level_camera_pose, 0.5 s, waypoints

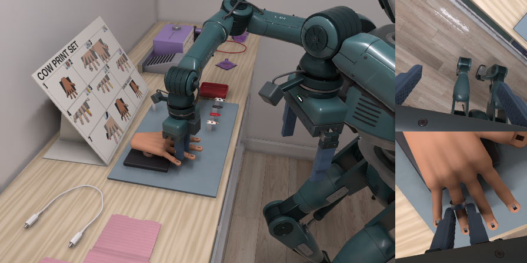R -33 604 720, 0 100 0, 46 0 89, 18. L 182 389 469, 0 100 0, -19 0 98, 110. Base. Camera 666, 1 60 80, 100 -1 0
R492651430500600500546500589018 L546597367500600500481500598110 B500500500

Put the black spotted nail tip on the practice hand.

R493645429
